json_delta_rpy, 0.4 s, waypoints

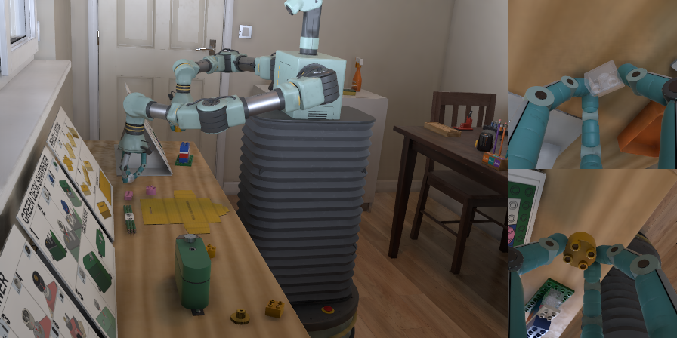R 413 -382 88, 0 0 -100, -100 5 0, 20, tips 0 -35 147, 8 5 147, -8 4 146. L 634 68 23, 8 -3 -100, 43 90 1, 19, tips 0 36 147, 7 -6 146, -6 -6 146. Base. Camera 686 1840 598, -25 -92 -29, -97 24 7

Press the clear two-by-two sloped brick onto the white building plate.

{"right": {"position": {"x": -0.1, "y": -0.1, "z": -0.1}, "grip": 0.04, "thumb": {"thumb_x": 0.0, "thumb_y": 19.0, "thumb_z": -6.0}, "index": {"index_x": -9.0, "index_y": -14.0, "index_z": -8.0}, "middle": {"middle_x": 7.2, "middle_y": -10.9, "middle_z": -6.7}}, "left": {"position": {"x": -1.2, "y": 2.3, "z": 15.1}, "rotation": {"roll": -0.2, "pitch": -0.2, "yaw": 0.6}, "grip": 0.03, "thumb": {"thumb_x": 0.0, "thumb_y": -18.0, "thumb_z": -5.6}, "index": {"index_x": -12.7, "index_y": 9.8, "index_z": -8.7}, "middle": {"middle_x": 12.0, "middle_y": 13.0, "middle_z": -10.0}}, "base": {"forward": 0.0, "left": 0.6, "turn_left": 0.0}}
